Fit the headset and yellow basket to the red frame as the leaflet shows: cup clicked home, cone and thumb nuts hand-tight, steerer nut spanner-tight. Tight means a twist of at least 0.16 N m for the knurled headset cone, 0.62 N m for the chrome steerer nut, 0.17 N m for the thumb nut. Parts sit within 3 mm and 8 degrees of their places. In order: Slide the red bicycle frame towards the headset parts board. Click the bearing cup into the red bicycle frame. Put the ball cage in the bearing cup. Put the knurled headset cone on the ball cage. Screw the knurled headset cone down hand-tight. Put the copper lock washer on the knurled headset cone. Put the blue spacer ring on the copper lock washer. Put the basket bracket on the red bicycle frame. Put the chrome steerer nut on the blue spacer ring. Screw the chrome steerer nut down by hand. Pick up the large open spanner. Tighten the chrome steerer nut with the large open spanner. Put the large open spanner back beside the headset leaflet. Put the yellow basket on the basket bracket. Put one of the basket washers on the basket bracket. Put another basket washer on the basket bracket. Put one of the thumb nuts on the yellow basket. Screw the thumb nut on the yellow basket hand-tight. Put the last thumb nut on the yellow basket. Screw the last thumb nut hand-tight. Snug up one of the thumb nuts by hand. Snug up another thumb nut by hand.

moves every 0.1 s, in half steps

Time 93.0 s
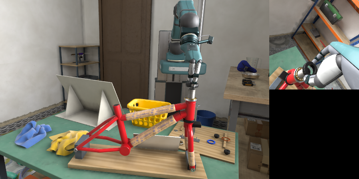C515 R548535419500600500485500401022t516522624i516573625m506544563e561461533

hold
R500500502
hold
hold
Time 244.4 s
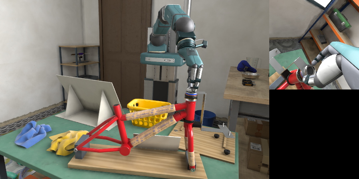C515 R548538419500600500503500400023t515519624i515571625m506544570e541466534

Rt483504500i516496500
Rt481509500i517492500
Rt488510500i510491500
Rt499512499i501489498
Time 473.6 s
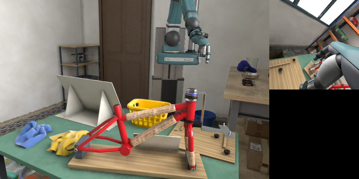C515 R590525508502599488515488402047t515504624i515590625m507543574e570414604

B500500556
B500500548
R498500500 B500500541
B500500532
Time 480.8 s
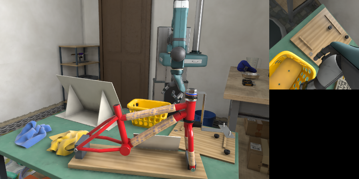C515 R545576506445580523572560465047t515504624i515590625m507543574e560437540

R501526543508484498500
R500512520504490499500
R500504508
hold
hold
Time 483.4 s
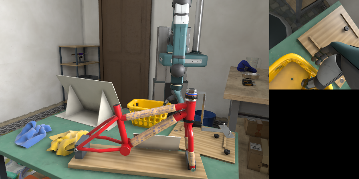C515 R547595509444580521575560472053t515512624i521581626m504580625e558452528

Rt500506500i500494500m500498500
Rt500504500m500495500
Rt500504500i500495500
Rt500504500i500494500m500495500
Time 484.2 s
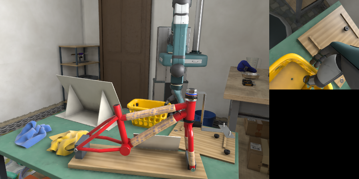C515 R547595509443580521575560472032t515521625i521568626m504570625e558452528

Rt500505500i500494500m500495500
Rt500505500i500494500m500495500
Rt500505500i500494500m500495500
Rt500505500i500494500m500495500
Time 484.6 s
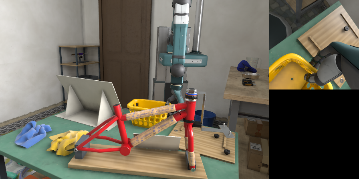C515 R547595509443580521575560472020t515527625i521560626m504564625e558452528

Rt500505500i500493500m500495500
Rt500505500i500493500m500495500
Rt500505500i500493500m500495500
Rt500505500i500498499m500495500
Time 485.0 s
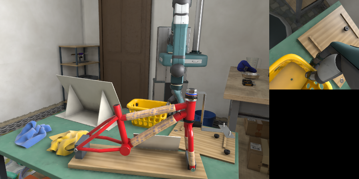C515 R547595509443580521575560472009t515532625i521554627m504558626e558452528

Rt500506500m500495500
Rt500500499m500494500
Rt500503499i500496499m500499499
Rt500509497i499492498m500498498
Rt501516495i499489496m500497497
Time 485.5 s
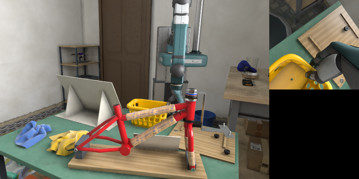C515 R547595509443580521575560472006t515533624i521553626m504554625e558452528

Rt501518495i499488496m500496498
R500496500i499488495
R500478500t502514495
R500454500m501495498
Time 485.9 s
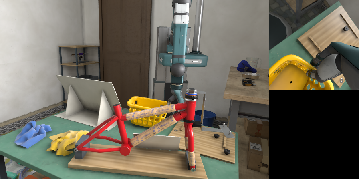C515 R547594509443580521575560472002t515537624i522553626m504554625e558450529

R500426500
R500406500
R500394500
R500392500
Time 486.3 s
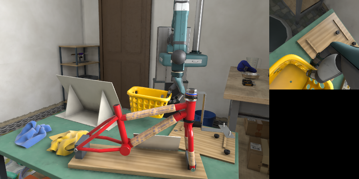C515 R547576509443580520575560472002t515536624i521552626m505554625e560436540

R500390500502500500500
R502390498502498500500
R505390493502494500500
R510392488502488500500
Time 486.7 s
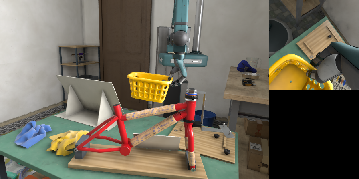C515 R547553509443580519576560474002t515536624i521552626m505554625e564424556

R515396476502480500500
R522404469502472500500
R525422462502468500500
R526440460502464500500
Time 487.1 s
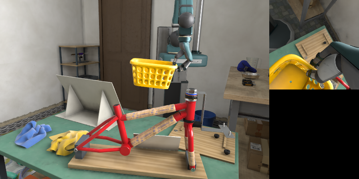C515 R551533503440580508579560489002t515536624i521552626m505554625e567418566

R526456458504464499500
R528466457504464499500
R530472457502464500500
R530472457500464500500
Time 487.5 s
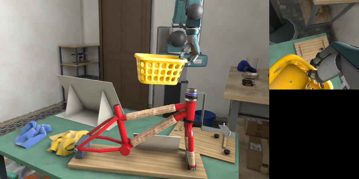C515 R557525493440580494579560511002t515536624i521552626m505554625e570419564

R529470455500464500500
R527470455502464500500
R527472455502462500500
R529470455502462500500
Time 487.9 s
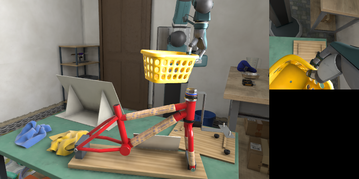C515 R563519483444581480574559533002t515536624i521552626m505554625e572421561

R529470455502464500500
R529470455500464498500
R529470453500464498500
R531468453502464498500
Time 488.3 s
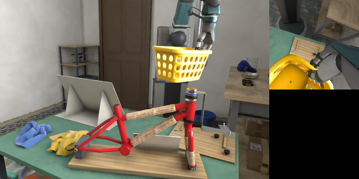C515 R569512473452581467563558552002t515536624i521552626m505554625e574423556

R530468451502464498500
R530468451500464498500
R532468450500464498500
R530466449502464498500
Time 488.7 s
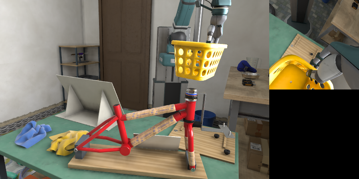C515 R576506462464582457547556568002t515536624i521552625m505554625e576428550

R530466447502464498500
R532470446500462498500
R532478448500462498500
R530492449500464498500
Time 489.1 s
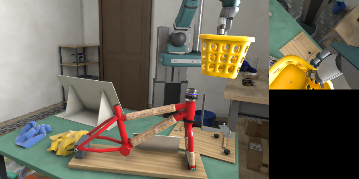C515 R583500451478584450528554579002t515536624i521552625m505554625e579435541

R529528451500468498500
R524564458500474498500
R517590474500482498500
R508602488
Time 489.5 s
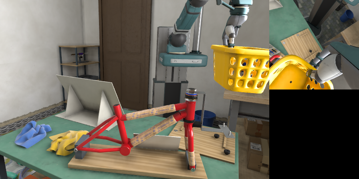C515 R589511442489585448513553584002t515536624i521552625m505554625e581445532

R502608498t503513496m500495497
R498608500
R498606502
R496598503
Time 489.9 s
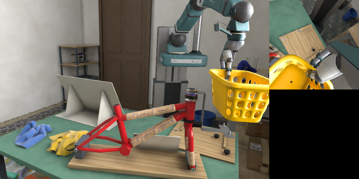C515 R589534441489585448512553584002t516536624i521552625m505553624e582450529

R491576504
R486552503
R492526502
R498508502
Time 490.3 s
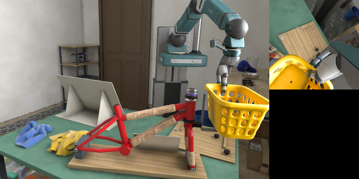C515 R587546442489585448513553584002t516536624i521552625m505553624e581454526

hold
hold
hold
hold
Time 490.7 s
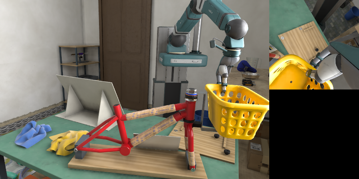C515 R587547442489585448513553584002t516536624i521552625m505553624e582454526

R500502500498502500500
R500504502496506501500
R500506502496508501500
hold
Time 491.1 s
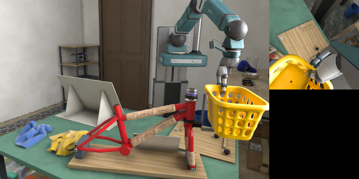C515 R587548442487584447516554582002t516536624i521552625m505553624e582453527

R500502500
R500504500498500500500
R500508500
R500510502t501514496i499488495m500497499
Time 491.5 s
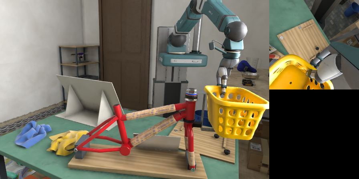C515 R587549442487584447516555582001t516536624i521552625m505553624e582454526

R500510500
R500512500
R500514498
R500514498
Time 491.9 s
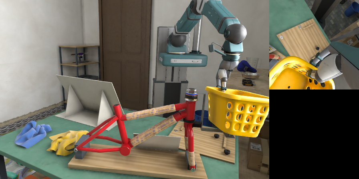C515 R587551442487583446516555582001t515536624i523550625m505554625e582454526

R500512498
hold
Rt503514495i497491496m500496498
hold
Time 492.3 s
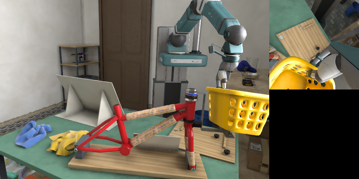C515 R587552442487583446516555582000t515536624i521550625m505553624e582455526

hold
R500490498
R500478498
R500472498
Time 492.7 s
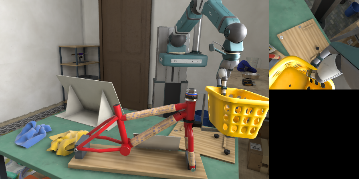C515 R587549442487584447516555582001t515536624i520551625m505553624e582454526

R500472500
R500482500
hold
R500498500
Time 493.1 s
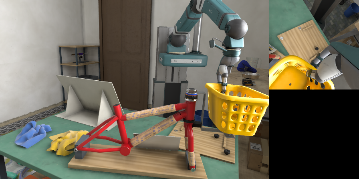C515 R587546442487584447516555582001t515536624i520551625m505553624e582453527

hold
hold
hold
R502500500502502500500
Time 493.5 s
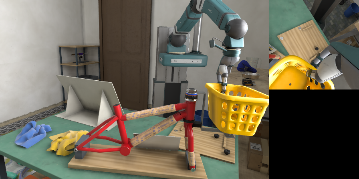C515 R587546442487584447516555582001t515536624i520551625m505553624e582453527

R504500501504502501500
R504500501504502501500
R504500501504504501500
R504502501504504501500
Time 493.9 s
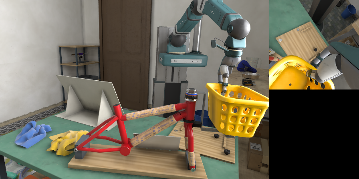C515 R587546443485586450517552584001t515536624i520551625m505553624e582455526

R502506502
hold
hold
hold
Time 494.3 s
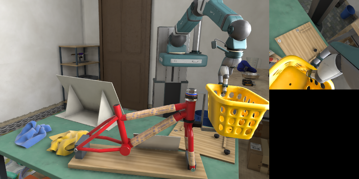C515 R588547443484586452518550585001t515536624i520551625m505553624e582456525

hold
hold
R502498500
hold
hold
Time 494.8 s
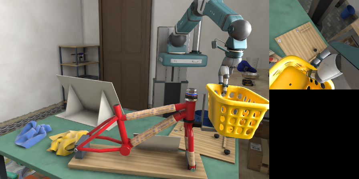C515 R588547443484586452518550585001t515536624i520551625m505553624e582456525

Rm500498499
hold
hold
R502500502500500500500
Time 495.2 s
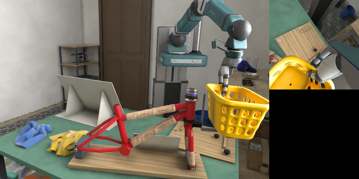C515 R588547443484586452518550585001t515536624i520551625m504553624e582456525

R502502502500502500500
R502502502
R502502500
hold
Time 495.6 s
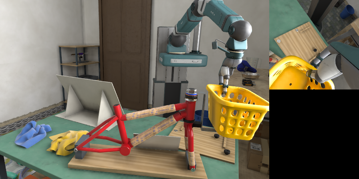C515 R588548443484586452518550585001t515536624i520551625m504553624e583457525

R500500500500500500500
hold
hold
R500496502
R500496502498502500500
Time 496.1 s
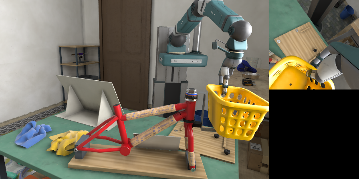C515 R588548443484587453518550585001t515536624i520551625m504553624e583457525

R498498500
R498500500498502500500
hold
hold
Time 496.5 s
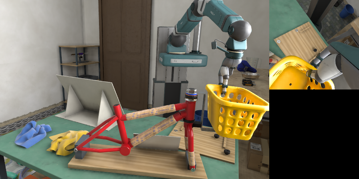C515 R588548443483586453519550584001t515536624i520551625m504553624e583457525

hold
R500502500
R500506500
R500508500
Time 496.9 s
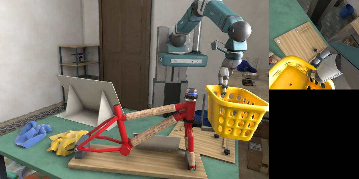C515 R588549443483586453519550584001t515536624i520551625m504553624e583457525

R500506500
R500504500
hold
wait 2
R500500502
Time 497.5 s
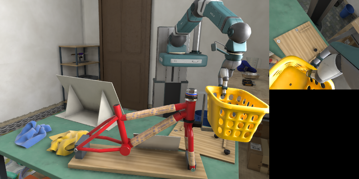C515 R588550443483586453519550584001t515536624i520551625m504553624e583458524

R500504502
R502508500t502514495
R502510500
R500508500
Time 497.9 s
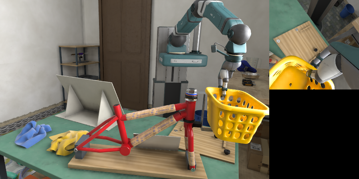C515 R588551443483586453519550584001t515536624i520551625m504553624e583458524

R500506500
R500504500
hold
hold
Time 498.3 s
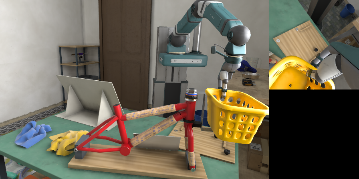C515 R588552443483586453519550584001t515536624i520551625m504553624e583459524

hold
R500500500500500500500t501507498i500495498m500499500
Rt500501500i500499500m500499500
Rt500498500i500502500m500502500
Rt500496500i500504500m500505500
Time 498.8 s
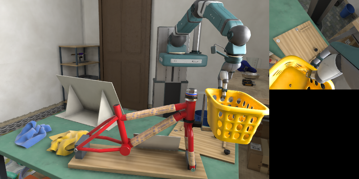C515 R588552443483586453519550584004t515534624i520552625m504554624e583459524

Rt500490500i500514501m500513501
Rt501476500i500530500m500522501
Rt501481500i500523500
Rt500489500i501515499m500514500
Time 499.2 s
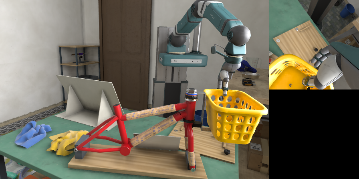C515 R588552443483586453519550584047t515514625i520577626m504575625e583459524

hold
Rt500501500i501501500
hold
hold
R500486500
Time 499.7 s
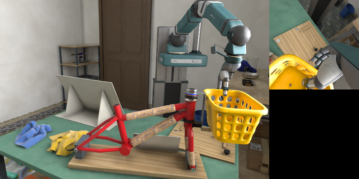C515 R588552443483586453519550584050t515514624i521579625m504579625e583459524

R500464500
R497444505498506500500
R494432511496516501500
R492446518492526502500
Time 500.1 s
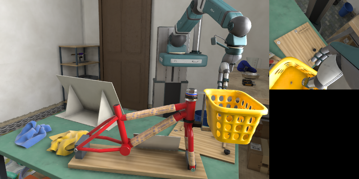C515 R587542444480586452523552582050t515514624i521579625m504579625e582453527

R488476523490532502500
R488500523490536502500
R488510521492536502500
R488512523492536500500
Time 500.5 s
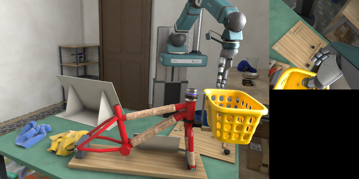C515 R584540449468582453542557571050t515514624i521579625m504579625e581446532

R487510523490536500500
R487508523489536498500
R488508523489536498500
R488510521491536498500
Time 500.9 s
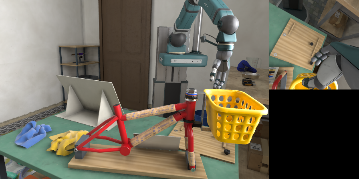C515 R581542454456579457559562552050t515514624i521579625m504579625e580441536

R488510521491536498500
R488510521491536498500
R488508521491536496500
R486510521491536496500
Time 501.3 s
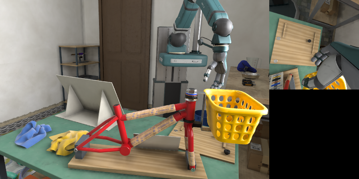C515 R578544458447577465572563531050t515514624i521579625m504579625e579437539

R486508521491536496500
R488508521491536496500
R488508519491534494500
R488510519492534493500
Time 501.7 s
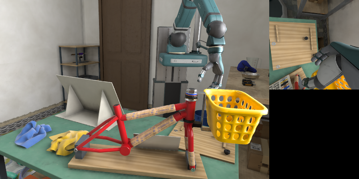C515 R575546463442577474579561507050t515514624i521579625m504579625e577434542

R488510521492536493500
R486508521492536491500
R486508519490536492500
R486508519490534492500
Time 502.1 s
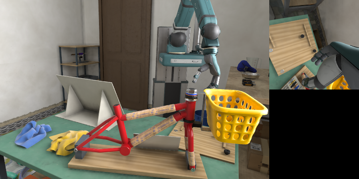C515 R573548467441579484581556482050t515514624i521579625m504579625e575432544

R488506519492534491500
R486508519492534491500
R486508519492536489500
R486508519492534489500
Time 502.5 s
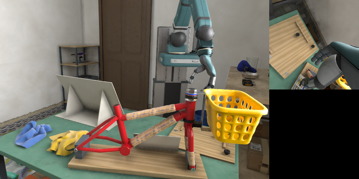C515 R570549472444582494577549459050t515514624i521579625m504579625e574429547

R486508519492534489500
R486508519492534489500
R484506520492534489500
R484506520491534488500
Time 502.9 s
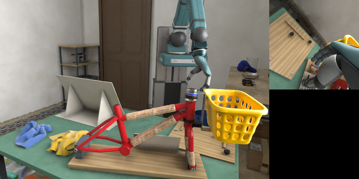C515 R567551476450586502567540438050t515514624i521579625m504579625e572428549

R484508520491534488500
R486508519491534488500
R486508519491534488500
R484508520489534488500
